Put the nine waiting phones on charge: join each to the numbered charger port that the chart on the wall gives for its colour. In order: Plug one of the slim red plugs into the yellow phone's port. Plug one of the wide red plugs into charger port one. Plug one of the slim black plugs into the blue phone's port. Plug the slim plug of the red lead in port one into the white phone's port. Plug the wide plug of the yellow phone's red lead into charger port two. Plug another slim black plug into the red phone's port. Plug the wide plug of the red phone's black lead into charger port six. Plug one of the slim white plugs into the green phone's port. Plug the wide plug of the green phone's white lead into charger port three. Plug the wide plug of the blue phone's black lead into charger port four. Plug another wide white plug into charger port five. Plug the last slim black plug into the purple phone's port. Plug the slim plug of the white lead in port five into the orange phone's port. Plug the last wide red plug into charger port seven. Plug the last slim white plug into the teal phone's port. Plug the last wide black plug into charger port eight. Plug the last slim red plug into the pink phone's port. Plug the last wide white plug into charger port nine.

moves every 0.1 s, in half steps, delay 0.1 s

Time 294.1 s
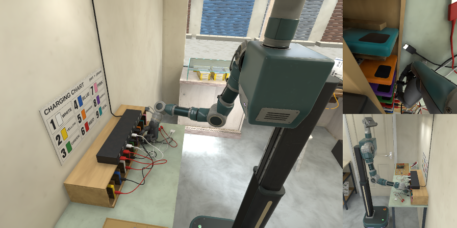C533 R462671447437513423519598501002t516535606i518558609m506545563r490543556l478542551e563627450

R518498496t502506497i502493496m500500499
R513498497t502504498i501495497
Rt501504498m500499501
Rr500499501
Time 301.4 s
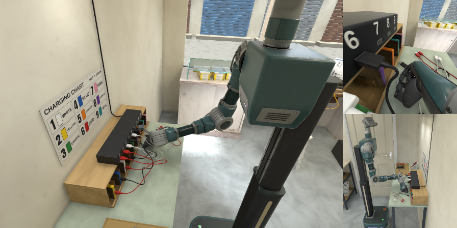C533 R467682452448585510519500598001t517535607i518558609m506544564r490543557l478542551e566629445

Rt500510496i502491495r500500499
Rt500511495i502490495
Rt500508496i501492496
Rt500503499i500497499
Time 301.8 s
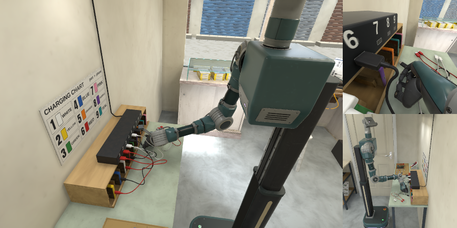C533 R467682452448585510519500598002t517535607i519557608m506545563r490543556l478542551e566629445

Rt500499500i500501500r500500501
Rt500498500i500502500
Rt500497500i500503500
Rt500497501i500503500
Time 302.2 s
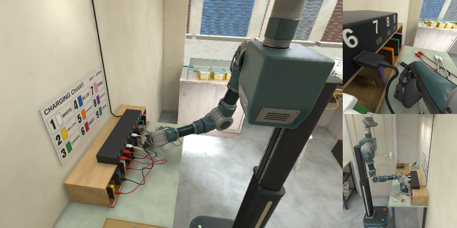C533 R467682452448585510519501598003t518534606i519558608m506545563r490543556l478542551e566629445

Rt500496500i500504500
R503498498t500498500r500501500
hold
hold
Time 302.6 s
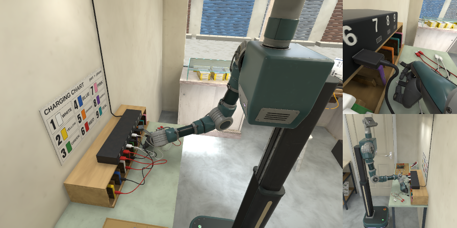C533 R467682452448585510519501598010t518529606i519563608m506545563r490543557l478542551e566629445

R503500498r500500499
R512498496
R519498495e512500509
R518498496
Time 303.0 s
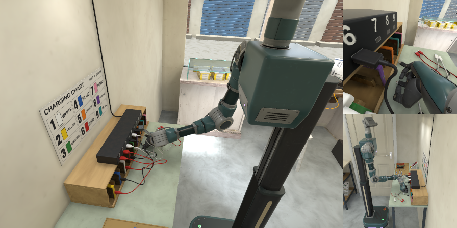C533 R468682452448585510519501598010t518530607i519563608m506545563r490543556l478542551e567629445

Ri499501500m500499504r500498504l500499503
Rm500499505
Rm500499504r500499504l500499503
hold
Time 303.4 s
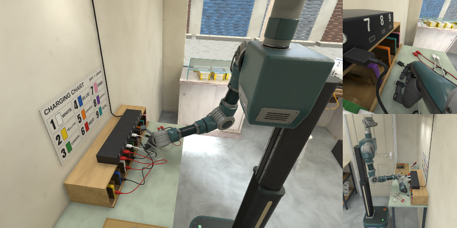C533 R470682452448585510519501598010t518530607i518564608m506544566r490541559l478541553e568629446

Rr500500502
hold
hold
hold
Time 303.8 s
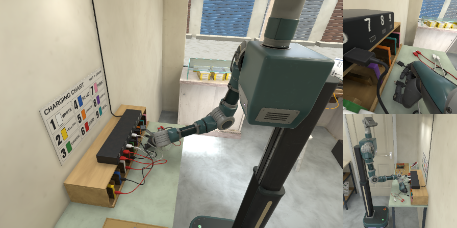C533 R470682452448585510519501598010t518530607i518564608m506544567r490541561l478540555e568629446

R506502495502504499500r500500499
R509504493503508500500
R509506493
R506508495500504500500
